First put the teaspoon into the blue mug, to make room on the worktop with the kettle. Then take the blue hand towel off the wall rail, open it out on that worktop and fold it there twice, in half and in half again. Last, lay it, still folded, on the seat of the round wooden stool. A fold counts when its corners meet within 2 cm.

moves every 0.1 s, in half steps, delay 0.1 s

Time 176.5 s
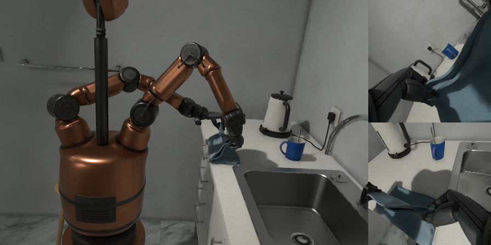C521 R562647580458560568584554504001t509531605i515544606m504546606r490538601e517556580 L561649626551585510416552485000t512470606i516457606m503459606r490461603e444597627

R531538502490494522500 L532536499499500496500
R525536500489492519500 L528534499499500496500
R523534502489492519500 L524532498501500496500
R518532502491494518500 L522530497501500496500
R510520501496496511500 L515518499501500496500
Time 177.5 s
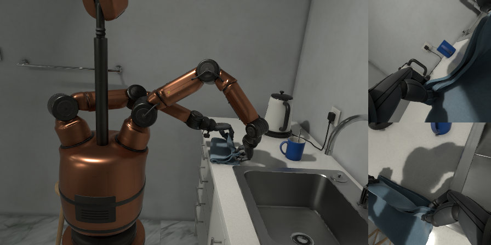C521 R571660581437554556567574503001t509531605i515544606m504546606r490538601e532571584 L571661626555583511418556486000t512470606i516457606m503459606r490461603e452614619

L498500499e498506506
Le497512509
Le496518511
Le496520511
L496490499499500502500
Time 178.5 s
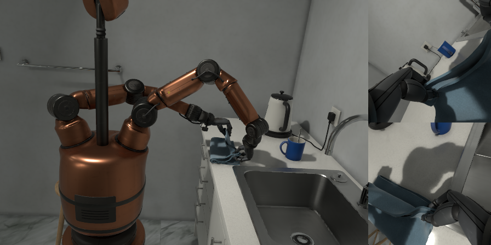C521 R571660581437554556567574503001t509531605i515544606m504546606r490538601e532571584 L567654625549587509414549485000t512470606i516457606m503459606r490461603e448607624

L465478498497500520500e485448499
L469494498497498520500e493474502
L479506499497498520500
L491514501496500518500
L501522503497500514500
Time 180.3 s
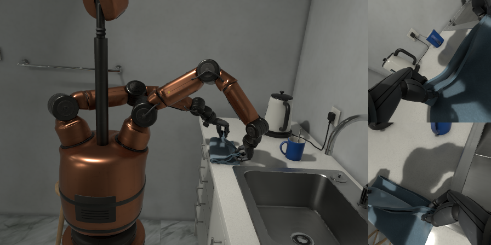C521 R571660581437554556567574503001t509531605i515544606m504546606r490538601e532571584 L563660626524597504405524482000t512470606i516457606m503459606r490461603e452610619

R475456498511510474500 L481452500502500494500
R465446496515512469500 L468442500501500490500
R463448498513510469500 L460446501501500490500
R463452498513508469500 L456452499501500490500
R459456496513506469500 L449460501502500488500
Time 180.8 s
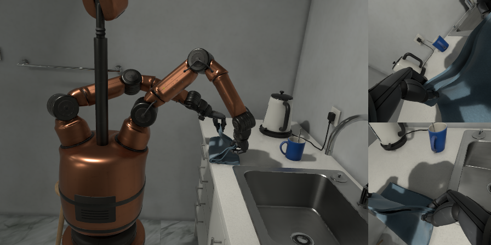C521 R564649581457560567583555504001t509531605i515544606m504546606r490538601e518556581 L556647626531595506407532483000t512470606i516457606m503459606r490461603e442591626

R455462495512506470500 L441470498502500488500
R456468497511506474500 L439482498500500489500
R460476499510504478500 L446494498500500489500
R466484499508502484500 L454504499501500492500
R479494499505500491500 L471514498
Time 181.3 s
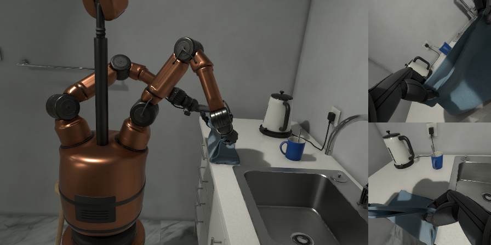C521 R554640580476561575595532504001t510531605i515544606m504546606r490538601e508549580 L541642626542591508411542484000t512470606i516457606m503459606r490461603e428584637

R492502497 L488522498499500502500
R507512498498498506500 L506530500497500508500
R519518500493498514500 L521532501498500512500
R531522502490496522500 L532528500498500512500
R538528501489496526500 L538524501498500512500e544504454
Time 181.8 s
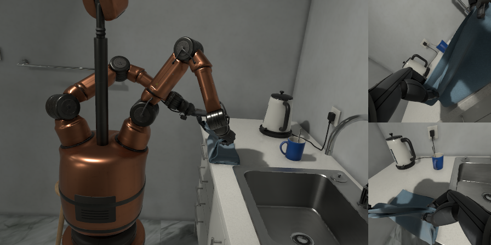C521 R554643580472561574593537504001t510531605i515544606m504546606r490538601e511551580 L542649625537593507409537484000t512470606i516457606m503459606r490461603e433586633

R540532501488496528500 L540522501500500513500e548508449
R542532502488494528500 L542518502498500512500
R539532503489494526500 L542516500499500508500
R535534504489494526500 L543516498500500506500
R531534502490494524500 L540518499500500506500
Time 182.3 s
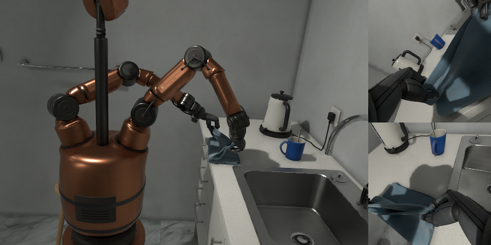C521 R564651580455560566582558504001t510531605i515544606m504546606r490538601e520558582 L551654626528596505405528483000t512470606i516457606m503459606r490461603e443590624

R529534502491492520500 L538520501499500504500
R525532502491492518500 L537520498499500502500
R520530503491494518500e532538500 L535518497
R513518500494496511500 L520512498
hold
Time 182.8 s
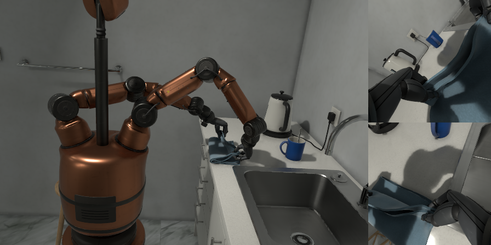C521 R571660581438554557567574503001t509531605i515544606m504546606r490538601e532571583 L562660626524597504404524483000t512470606i516457606m503459606r490461603e452608618

hold
hold
R500500500
hold
L500498500
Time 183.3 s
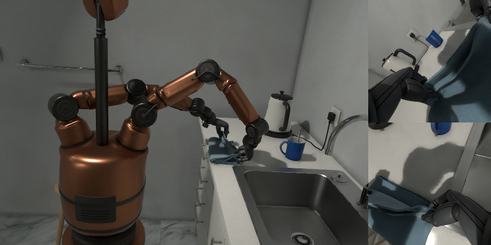C521 R571661581438554556567574503001t509531605i515544606m504546606r490538601e532571584 L562660626524597505405525483000t512470606i516457606m503459606r490461603e452608618

hold
hold
hold
Lt503479492i500512495m500505497r500499500
Lt502492496i501500499m500495499r500493500
Lt501506499i502487501m500485500r499482500
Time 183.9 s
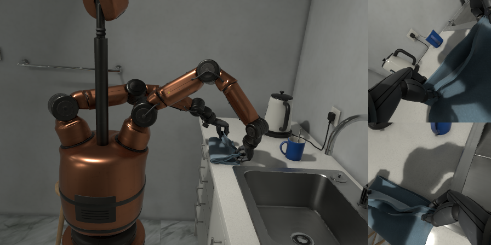C521 R571661581438554556567574503001t509531605i515544606m504546606r490538601e532571584 L563660626524597505405525483000t511470606i515457606m503459606r490461603e452608618

Lt501512499i502484501m500482500r499481500
Lt501514499i502483499m501484499r500486500
Lt500508500i501492499m501492500r501492499
Li500497499
hold
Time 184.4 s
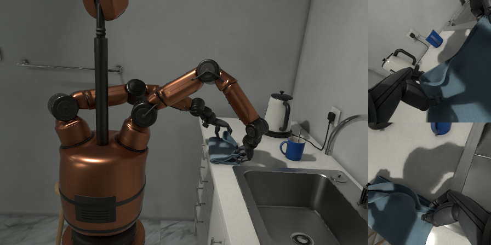C521 R571661581438554556567574503001t509531605i515544606m504546606r490538601e532571584 L563660626524597505405525483031t513482604i518439605m504439605r489440602e452608618

L506496502502500494500i500501500m500501500
L516492502505500480500
L523490502505498474500
L519492500502500477500
L516492502503500480500
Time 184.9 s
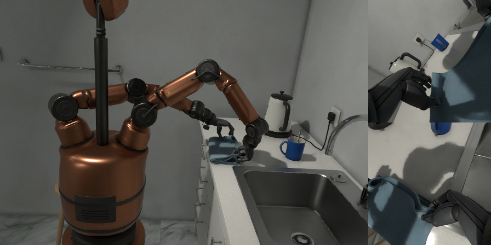C521 R571661581438554556567574503001t509531605i515544606m504546606r490538601e532571584 L567659626539592508410539484030t512482605i518440605m504439605r490439602e452606616

L515494501502500482500
L517498495502502482500
L518498498503502480500
L518492502503500480500
L511494504503498486500
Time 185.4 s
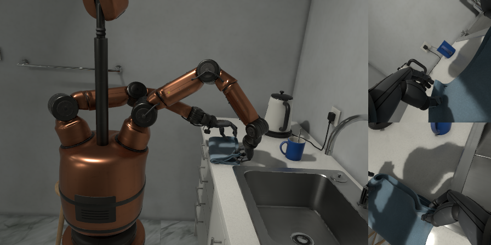C521 R571661581438554556567574503001t509531605i515544606m504546606r490538601e532571584 L572657626553584510417554486030t512482605i518440605m504439605r490439602e452611618

hold
L501498498
hold
Rt505519493m500493497 L500498500
Rt504512495i502493497m500498498r500505501 L497496501
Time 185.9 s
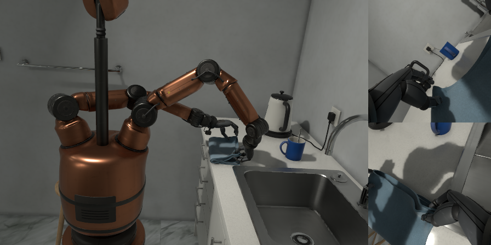C521 R571661581438554556567574503001t509531605i515544606m504546606r490538601e532571584 L573657626556582511419557486030t512482605i518440605m504439605r490439602e452615620

R498496499t504499499i502507501m500507499r499515502 L493492502
Rt503489500i502514500m500511499r498522502 L491488501
R497494501t502487500i501516500m500513500r500516501 L490488503
R497494501t501489500i501512498r501509499 L491490501
Rt500495500i500504499m500504500 L491490501
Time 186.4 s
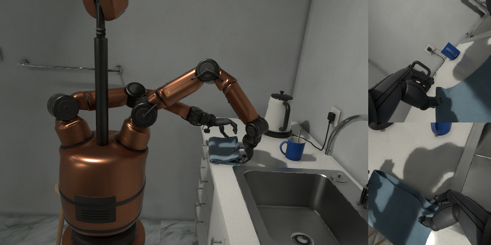C521 R571660581438554556567574503024t512521604i517558606m503558605r489558603e532570584 L571654627556582511419557486030t512482605i518440605m504439605r490439602e450613622

R496496499t500499500 L487488502
R499496497 L480488502498502499500t500505500i500494500m500494500r500495500
R513492492 L472486501499502497500t500517500i500482500m500483500r500483500
R527490484 L463486502501502496500t500517500m500483500r500485501
R534484480503502497500 L455484501501502496500r500489500
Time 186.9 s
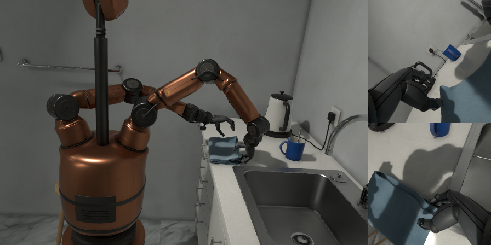C521 R573658580438554556567574503029t512519604i517560605m503560605r490560602e532570583 L566651627558581510420558486051t512492605i518428606m504429606r490428602e446609628

R534478480505504491500 L449482501501504496500
R534470480507506487500 L444480502499504496500
R532468482507508486500 L446482502499504496500r500499500
R519480488505506491500 L468490501
L489498500
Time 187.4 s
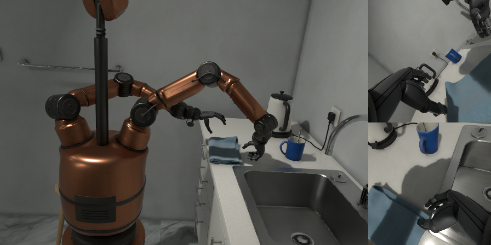C521 R582651575446557562574567503028t512519604i517560605m503560605r490560602e533573580 L552646627561578509422562489066t512500605i518422605m504421605r490421602e432606642

R502500501501500498500
L500500500
hold
hold
hold
R495496502500482489500t500489500i500511500m500511500r500511500 L494506498t500506500i500494500m500494500r500494500
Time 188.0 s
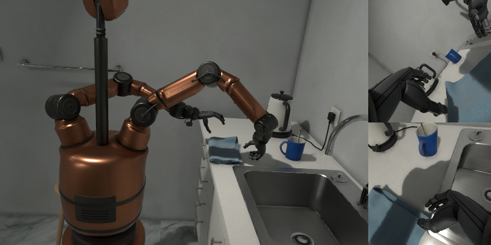C521 R583652575446557562575567503028t512519604i517560605m503560605r490560602e533572580 L552646627561579509422562489066t512500605i518422605m504421605r490421602e432606642

R492492506500464477500 L491514497501500498500
R491490507502458471500 L488518498
R489490507502458471500 L488516498499500496500
R489492507500458470500 L489514496
R488492509499458472500 L489516496501502498500
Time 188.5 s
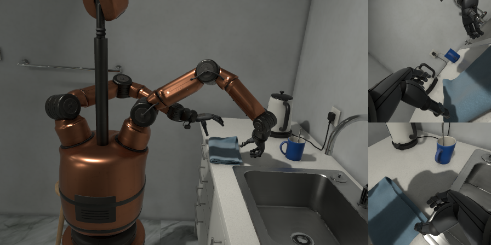C521 R580650576443569544582548530050t512508604i517570605m503571605r490571602e530569580 L549650627563577509424564489078t512506605i518416605m504416605r490415602e430611645

R488492509501458473500 L489516496501502496500
R487494508501458473500t500495500i500505500m500505500r500505500 L489516496
R484496509502458471500t500486500i500514500m500514500r500514500 L489516496499500497500
R481496510502456471500 L490516499501500498500
R479498512499458472500 L491520497501502498500
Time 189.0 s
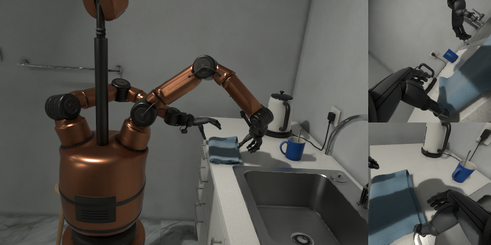C521 R577649578451584523573526563068t512499605i517580606m503580605r489580602e527565580 L546654626565576509425565490078t512506605i518416605m504416605r490415602e428616647

R476502513499458472500e480480497 L493524495501502498500e492536506
R474504514502456471500e487486495 L494528498e494540504
R473504512501458473500e483482500 L496532499501500498500e497536501
R474504514499458472500 L501538498e501536496
R474504514500458470500 L502540501e502538494
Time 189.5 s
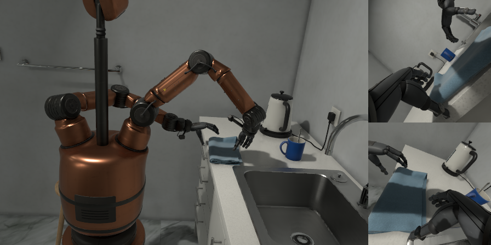C521 R571650580467594508550510586078t512494604i517584605m503585605r489585602e523560580 L545661625566575509426567491078t512506605i518416605m504416605r490415602e427624648

R472506513502458471500 L502526501e501522496
R473506512501458473500 Le501508498
R473506512501458473500
R475504512501460473500
R485502507500474483500
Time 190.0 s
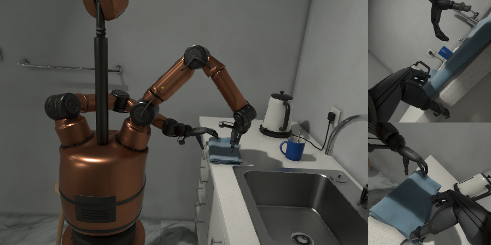C521 R565652584493600501514500599078t512494604i517584605m503585605r489585602e518556581 L546667625566575509426567491078t512506605i518416605m504416605r490415602e427629647

R495500502
hold
hold
R480506491514514496500
R459512484527526490500
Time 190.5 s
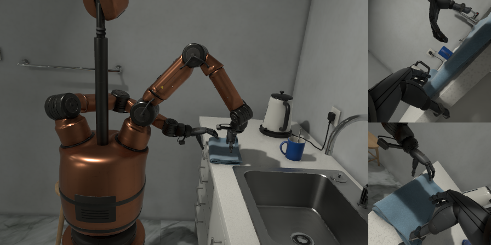C521 R563653585500600500503500600078t512494604i517584605m503585605r489585602e516555581 L546667625566575509426567491078t512506605i518416605m504416605r490415602e427629647

R454514480531530490500
R454514480531530490500
R455516482532530488500
R459518484532530488500
R463522485531528490500e537542468
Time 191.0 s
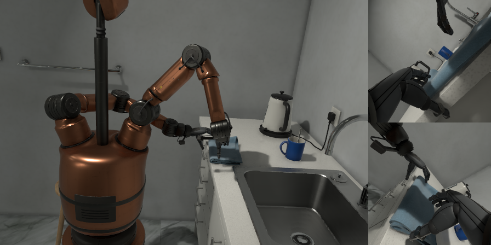C521 R552657581514596526527471592078t512494604i517584605m503585605r489585602e517556576 L546667625566575509426567491078t512506605i518416605m504416605r490415602e427629647

R470526488531528490500e547554470
R481532493529526491500e552564467 L500502500
R487534493524524492500e547568463 L500504500
R493536495520520492500 L500508500
R496536499515514495500 L500510500
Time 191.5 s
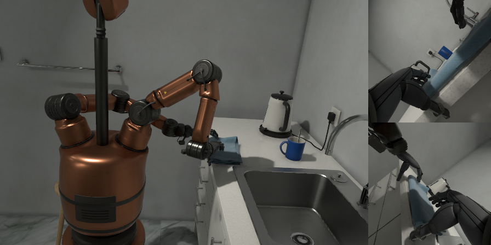C521 R546664578532583545545445570078t512494604i517584605m503585605r489585602e529571566 L546667625566575509426567491078t512506605i518416605m504416605r490415602e427629647

R500534500510508497500 L500516500e503506497
R500528500 L500520500e503504497
R500516500 L498514499e501504498
R500504500500500500500 Le500500500
hold
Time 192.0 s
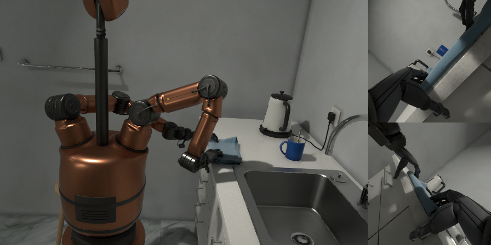C521 R546672578538579549548438563078t512494604i517585605m503585605r490585602e535582561 L545671625566574509426567491078t512506605i518416605m504415605r490415602e428631646

L500500500
hold
Li499500500
Rt500502500i500498500r500496500 Lt500498500i499502500r500504500
R497498501t500506501i500496501m500498500r500494500 L497498501t500495501i500504501m500501500r500506500
R497498503t500505500i500495500m500495500r500495500 L496496501t500496500i500505500m500504500r500504500
R496496505t500502500i500497500m500499500r500497500 L496494501t500496500m500505500r500502500
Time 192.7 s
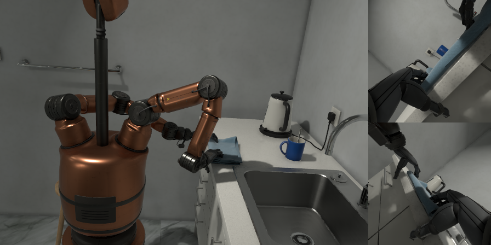C521 R546672578537579549548438563075t513496605i517583605m503584605r490582602e535582561 L545671625566574509426567491075t512504605i517417605m504415605r490418602e427631647

R494496504t500504500i500497500m500499500r500497500 L496494501i500504500m500505500r500504500
R494496504i500495500m500495500r500497500 L496496501t500497500i500504500m500505500
R495496502t500504500i500494500r500495500 L494496500t500497500i500505500m500505500r500505500
R497496503t500503500i500495500m500495500 L494496500i500505500m500505500r500504500
R495494502t500503499i500494500m500495500r500495500 L496496501t500497500i500505500m500505500r500505500
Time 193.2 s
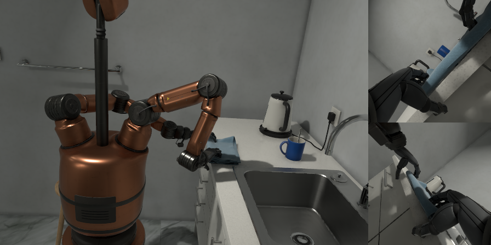C521 R544671579537579549548439563062t513503605i517576605m503578605r490575602e534581562 L544670625566574509426567491062t512498605i518424605m504423605r490424602e426629648

R494494504t500503499m500495500 L496496501i500505500m500505500r500504500
R494496504t500504500i500494500m500495500r500495500 L494494500t500492500i500505500m500505500r500505500
R496496505t500506500i500495500m500495500 L494494500t500497500i500505500m500505500r500504500
R497496503m500495500 L496496501t500498500m500504500
R497498501t500503500m500499500r500496500 L497498501t500498500
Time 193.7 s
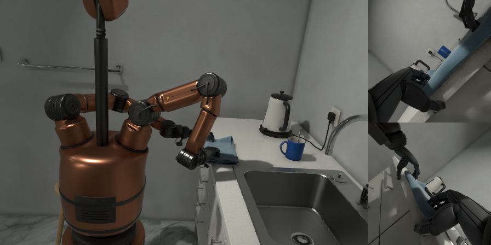C521 R543669580537579549548439563051t513508604i517570605m503572605r490570602e534580562 L543669625566574509426567491050t512492605i518430605m504429605r490430602e425628648

Rt500508500i500495500m500498500r500495500
Rt500503500i500498500 Lt500497500
Rt500509499i500494500m500496500r500496500 Lt500499500i500502500m500501500r500506500
Rt501511498i500492499m500494499r500496500 Lt500493499i500506499m500504499r500507500
R498498499t501514498i500490499m500494499r500496500 L498498499t500497500i500503500m500504500r500502500
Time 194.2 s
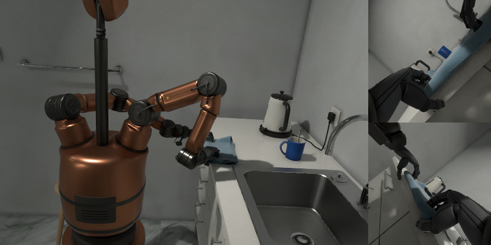C521 R543669581537579549548439563039t513515604i517566605m503569605r490565602e534580562 L542669626566574509426567491046t513490605i518432605m504431606r490433602e425628648

R497496501t501509498m500494499r500495500 L496496501t500499500m500501500r500503500
R495496502t500508499i500492499m500494500r500495500 L496496501t500495499i500504500m500503500r500504500
R494496504t500502500r500495500 L496496501t500498500i500501500m500501500r500504500
R497494503t500506499i500493499m500495500r500496500 L498494499t500493499i500504500m500503500
R501494504t500503499m500495499r500495500 L500492500t500499500i500502500r500502500
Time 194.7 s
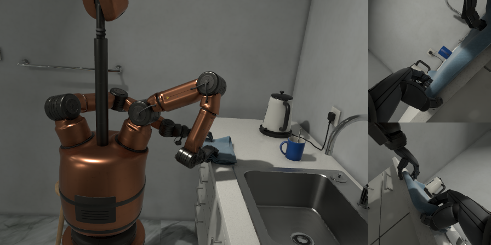C521 R542668581538579549548438563016t514529602i517556604m503560605r490558602e533579563 L542668626566574509426567491036t513484604i518437605m504436605r490439602e425627649

R502494505t500507498i500493499m500495499 L502490501t500494499i500504499r500502500
R503492503t500506498m500495499r500496500 L504490501t501488498i500507499m500504499r500503500
R501492503t500507498i500493498 L504492501t501484496i500509498m500505498
R499494502t500507498i500493498m500496500r500497500 L502494501t501487497i500508499m500505499r500503500
R500496500 Lt501491498i500506499m500505500r500504500
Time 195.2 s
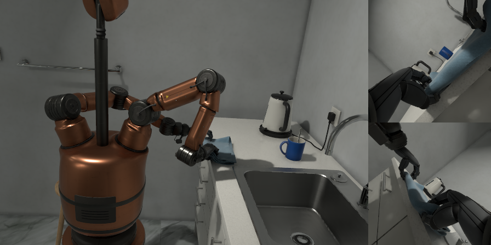C521 R543666582537579549548439563009t514532602i517553604m503555604r490553602e532577564 L542666626566575509426567491015t513470602i518445604m504441604r490443602e425625649

R501496498t500508498i500492498r500498500 L501496498i500505499
Rm500497499r500498500 Lt500494499i500506499m500504500r500504500
Rt500509497i500491498m500496499r500498500 Lt500493498i499507498m500504499
Rr500497500 Li499508498m500504499r500503500
Rt500509497 Lt501492497m500504499r500503500
Rt500510497i499490497m501496499 Li500508498
